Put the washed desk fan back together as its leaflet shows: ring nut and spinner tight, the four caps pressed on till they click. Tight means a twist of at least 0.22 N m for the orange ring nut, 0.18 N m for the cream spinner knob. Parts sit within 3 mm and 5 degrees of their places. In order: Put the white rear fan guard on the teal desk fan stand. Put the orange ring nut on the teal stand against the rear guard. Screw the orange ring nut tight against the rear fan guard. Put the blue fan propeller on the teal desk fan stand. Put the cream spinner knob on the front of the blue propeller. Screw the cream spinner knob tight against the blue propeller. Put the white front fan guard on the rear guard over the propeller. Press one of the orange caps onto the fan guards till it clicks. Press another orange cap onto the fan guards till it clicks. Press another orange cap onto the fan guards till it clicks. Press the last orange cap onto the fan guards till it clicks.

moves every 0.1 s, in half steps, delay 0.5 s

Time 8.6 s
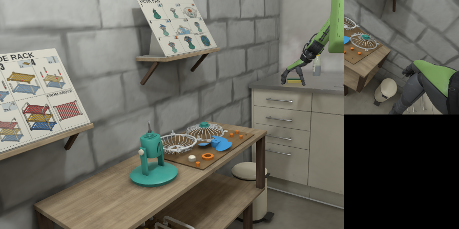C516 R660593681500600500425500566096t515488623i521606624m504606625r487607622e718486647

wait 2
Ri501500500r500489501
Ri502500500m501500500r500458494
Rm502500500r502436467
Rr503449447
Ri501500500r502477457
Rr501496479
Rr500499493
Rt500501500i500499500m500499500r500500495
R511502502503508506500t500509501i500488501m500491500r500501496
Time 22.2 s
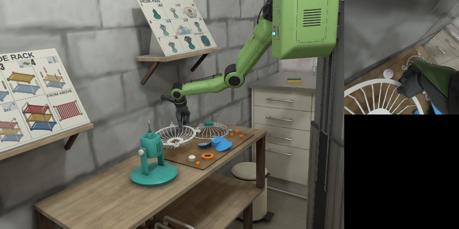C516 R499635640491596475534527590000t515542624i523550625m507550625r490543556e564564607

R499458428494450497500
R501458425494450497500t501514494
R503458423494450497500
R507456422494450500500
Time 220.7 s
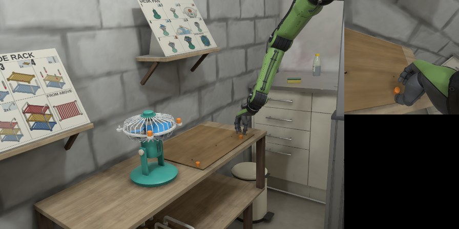C516 R577643635491600497466500594033t515522624i524571626m507571625r490540566e622530619

hold
hold
Rt500504500i500495500m500496500
Rt500512500i500487500m500488500
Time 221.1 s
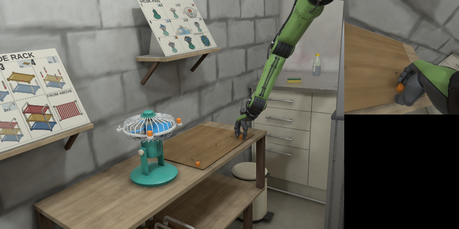C516 R577649635492600497469500595034t515522624i524571626m507571625r490540566e622536614

Ri500487500m500488500
Rt500511501i499493500m500492500
Rt500503500i499496499
R501500499500500500500t500499500
Rt501504498i499494499m499495498r500500499
Rt501510496i499493498m499493497r500500497
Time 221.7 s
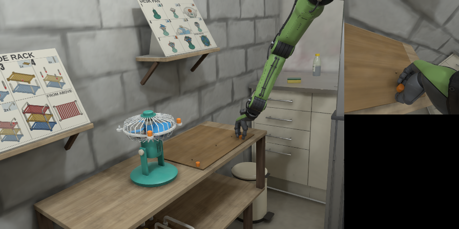C516 R577649635491600497469500595025t515526624i524566626m507567626r490540566e622536614

Rt501513495i499492497m499492496
Rm500493497r500500497
Rt501512496i498491497m500492497r500500497
Ri498492498
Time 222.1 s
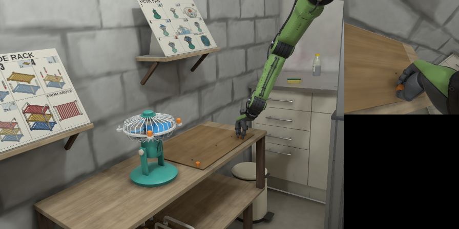C516 R577649635491600497469500595012t515533625i524559626m507561626r490540566e622536614

R501498499r500500497
R501492499
R501484499500498500500r500501497
R501470499500496500500
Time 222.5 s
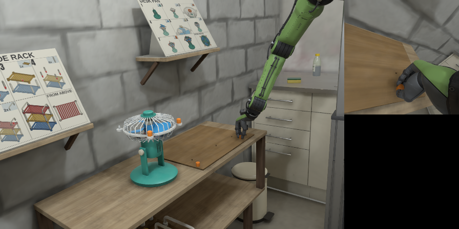C516 R577649635492600497469500595008t515535623i524557625m506559625r490540563e622536614

R500460500501494501500
R500456503501494501500m500493497r500501498
R500460500499494501500
R500476500
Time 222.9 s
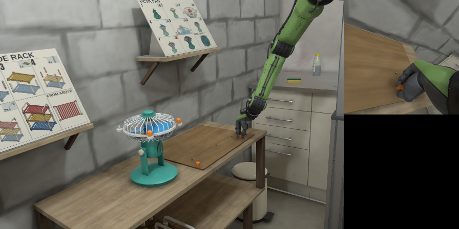C516 R577648635491600497469500595008t515535623i524557626m506559625r490540559e622536615

R501492499t500512496r500501499
hold
hold
hold
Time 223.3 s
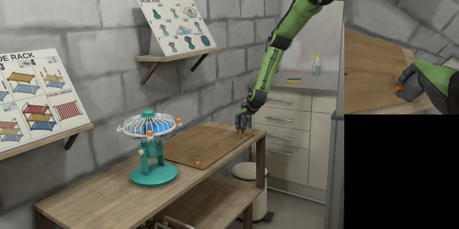C516 R577640635491600498465499594008t515535623i524557626m506558625r490542557e621528620

B505500495
B515500488
B527500480
R497498497 B537499473
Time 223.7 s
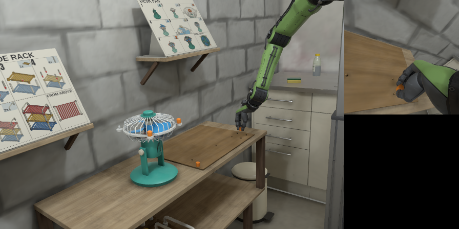C516 R577638635490599497464500593008t515534623i524557626m506558625r490543556e620524623

B546499465
B554498459
B560498454
B565497450
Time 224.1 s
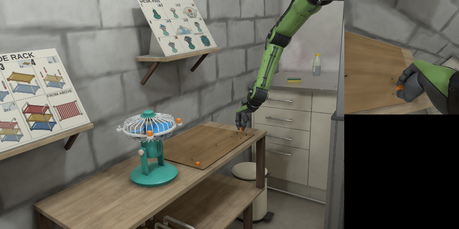C516 R577638635490599497466500594008t515534623i524557626m506558625r490543555e620524622

B567497448
R501500499 B569497447
B567497449
B565497450
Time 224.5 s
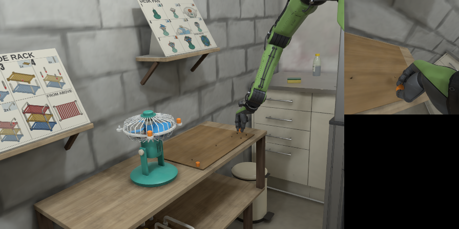C516 R575638629490599498477500597008t515534623i524557626m506558625r490543555e617524612

B560497454
B554498459
B546498466
B537499472
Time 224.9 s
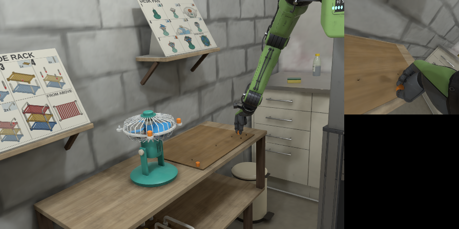C516 R572638622490599500492500600008t515534623i524557626m506558625r490543555e611524599

R501500501 B527499480
B516499488
R501500501 B506499495
hold
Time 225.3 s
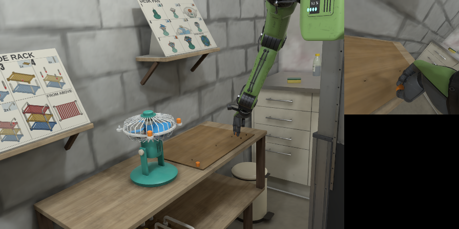C516 R568638616490600501505500600008t515534623i524557626m506558625r490543555e603524588

R501500501
R500500500
hold
hold
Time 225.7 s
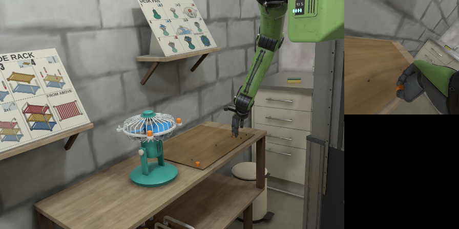C516 R566638614490600502511500599008t515534623i524557626m506558625r490543555e599524583

hold
hold
R466490496504496501500 B500500500
R429480491507490501500
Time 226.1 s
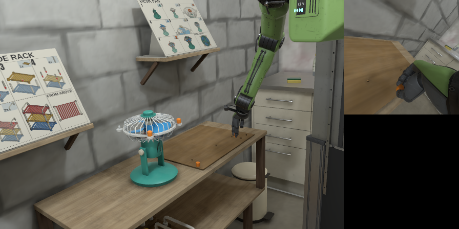C516 R566638614490599501510500599008t515534623i524557626m506558625r490543555e599524583

R396472485510486501500
R380464482513484501500
R375458479514484502500
R378454479514484502500
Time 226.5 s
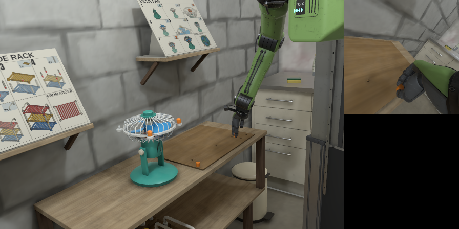C516 R565638614490599502510499599008t515534623i524557626m506558625r490543555e599524583

R379450478514484502500
R379446478514484502500
R380442476514486502500
R382438475514486502500
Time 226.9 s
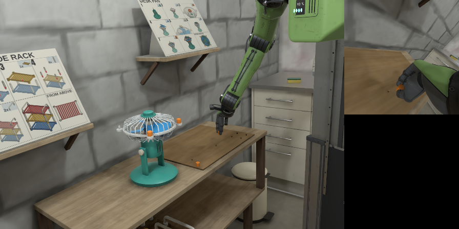C516 R543631611488599509500491600008t515534623i524557626m506558625r490543555e590525585

R384436475513488501500
R387432474513488501500
R390430472510488501500
R393428469508488500500
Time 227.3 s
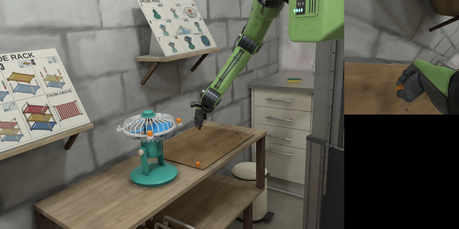C516 R517621607485597518489481597008t515534623i524557626m506558625r490543555e578525585

R395428466507488498500
R398426460504488498500
R399432447500486497500
R406442434494486497500
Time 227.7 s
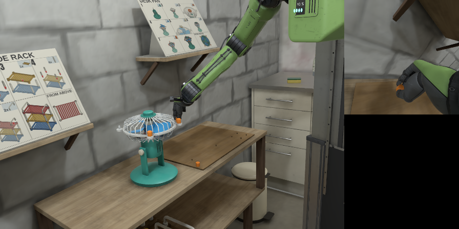C516 R495609602483596524481473594008t515534623i524557626m506558625r490543555e566526583

R412456418488484495500
R419470405486482492500
R424482394481480491500
R431488389481480491500
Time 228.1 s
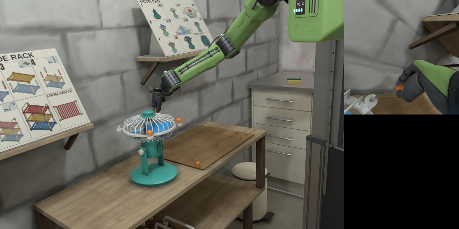C516 R470592594482594528471468590008t514534623i524557626m506558625r490543555e554527578

R438498388480480489500
R445508392480480489500
R463526422484484494500
R483538457491488497500
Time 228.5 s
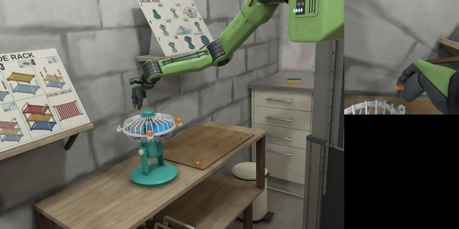C516 R453584578484597519461476589008t514534623i524557626m506558625r490543555e542533567

R495530485496492499500
hold
hold
R501500499
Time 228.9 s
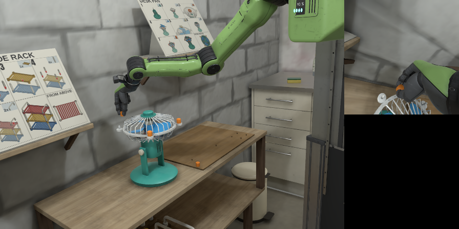C516 R439584552491600501446494584008t514534623i524557626m506558625r490543555e531538550

R500500497
R497500492499498501500
R494500486499496501500
R495500487
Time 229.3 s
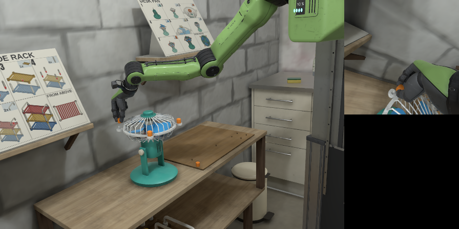C516 R437589548492600498442497581008t514534623i524557626m506558625r490543555e529540545

hold
R499500499500500500500
Rt501512497i498491497
R500500500
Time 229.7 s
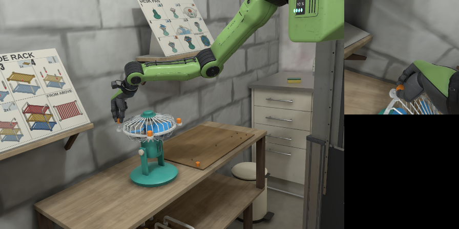C516 R437589548492600497441497581008t514534623i524557626m506558625r490543555e529540545

R500502500500498500500
R500506500500496500500
R500508500
R500510500500498500500
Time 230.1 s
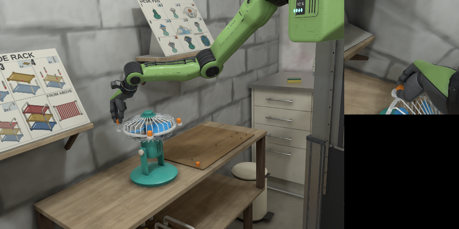C516 R436589546492600497440498580008t514534623i524557626m506558625r490543555e529540544

R500510500
R501510501
hold
hold
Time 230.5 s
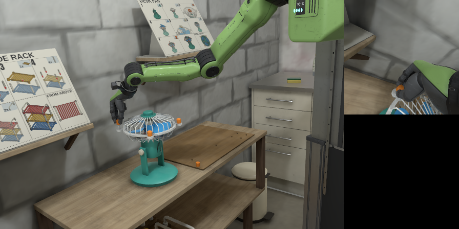C516 R436590546492600497439497579008t514534624i524556626m506558625r490543555e529540544

hold
hold
hold
R499498499
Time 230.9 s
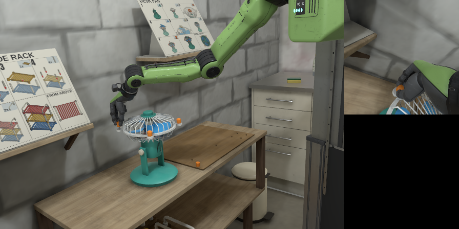C516 R436592546492600496438498579008t514534624i524556626m506558625r490543555e529540544

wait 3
R500506500500498500500
R500512500
R500514500500498500500
R500512500500498500500
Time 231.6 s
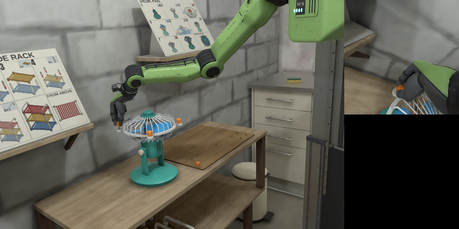C516 R436592546492600496438498579008t514534624i524556626m506558625r490543555e529540544

R501512499500498500500
R501510499500498500500
R500512500
R500514500
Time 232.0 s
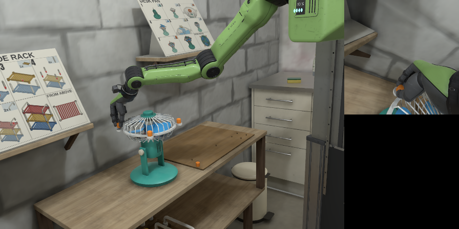C516 R436594546492600496438498578008t514534624i524556626m506558625r490543555e529541543

hold
hold
R500512500
hold
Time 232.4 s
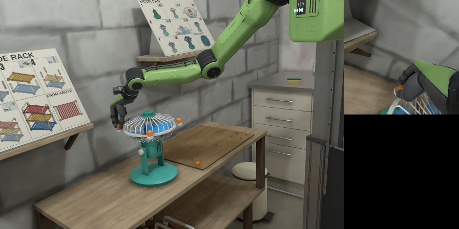C516 R436595546491600496436498577008t514534624i524556626m506558625r490543555e529541543

R500510500
R500504500
R500498500t503514496i498493497m500494498
R500496500
R500494500
hold
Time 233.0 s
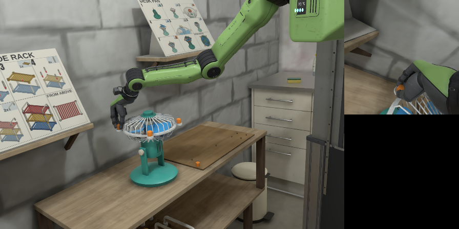C516 R436595546491600496436498577008t514533624i524555626m506558625r490543555e529541543

hold
Rt502510497i499495498m500496498
Rt501503499i500498499m500499499
Rt500499500i500501500m500501500
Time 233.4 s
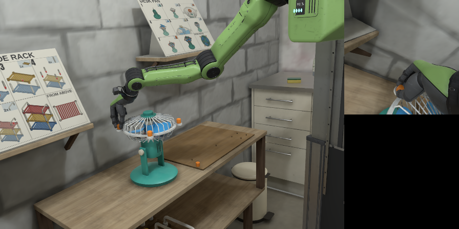C516 R436595546492600496436498577008t514533624i524556625m506558625r490543555e529541543

Rt500498500i500502500m500502500
Rt500497500i500503500m500504500
R501498499t500497500i500504500m500505500
Rt501493500i500510500m500508500r500498505
Rt501496500m500506500r500497506
Rr500497507
Rr500500506
R501498499500502500500
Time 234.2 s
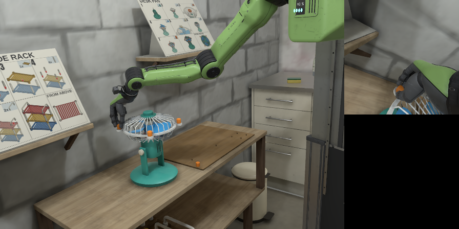C516 R436594546492600496436498577015t514530625i524559625m507561625r490543555e529541543

R501480499500504500500
R502458504503506500500r500500501
R507446534510506504500
R517444564517506508500
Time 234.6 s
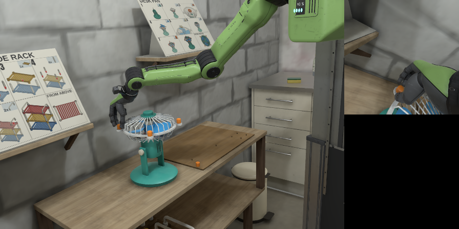C516 R436594546492600496437498577027t515525625i524568625m507568626r490540561e529541543

R529460595523502510500
R538478615527498512500
R547496620527494509500
R552508617526492508500
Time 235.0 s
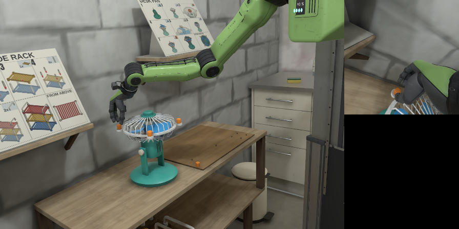C516 R436590547492600497439497579028t515525624i524568625m507568626r490541565e529540544

R561522611521490503500
R569536602518486498500
R581558578511480491500
R590574550502476486500
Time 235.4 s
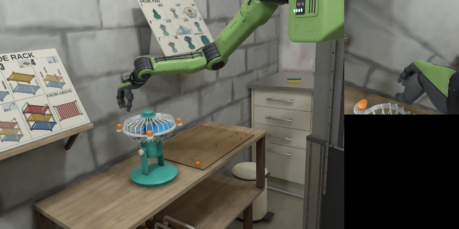C516 R442581566485598513441480578028t515525624i524568625m507568626r490540566e536535560

R591584519494474483500
R590588494488472481500
R590590474484472479500
R589588463482470481500
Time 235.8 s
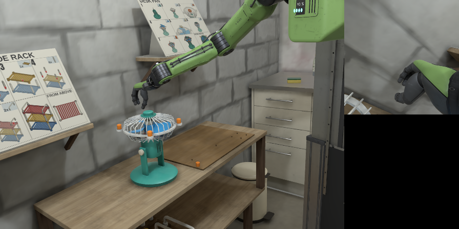C516 R456587592480594528434466567028t515525624i524568625m507568626r490540566e548524578

R589584454482470481500
R589580449482470484500
R587574439483468486500
R582566429483466489500
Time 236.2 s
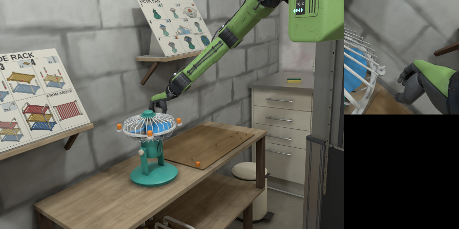C516 R475605595488597520418479553028t515525624i524568625m507568626r490540566e558518586

R578558422483466495500
R575552419483468498500
R562540430487472499500
R546526447490480502500
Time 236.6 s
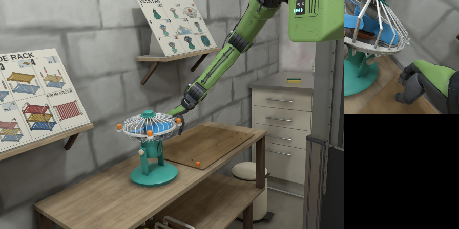C516 R494622584497600506407496535028t515525624i524568625m507568626r490540566e568523585

R527512471494490500500
R511502491497496500500
R501498499
hold
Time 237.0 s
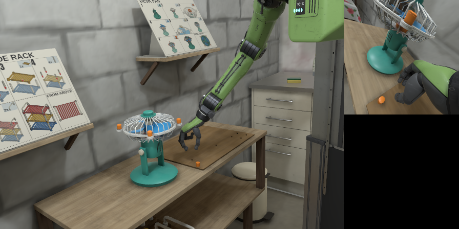C516 R508634569501600495401502514028t515525624i524568625m507568626r490540566e580531581

R500504500t500497500i500503500m500503500
R504526501500504500500
R506548500501506501500
R503554500501506501500
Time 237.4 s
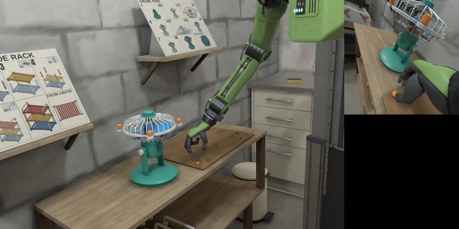C516 R514637562501600491400501505028t515525624i524568625m507568626r490540566e585534578

R500546497501506501500
R499526499
hold
R500500500
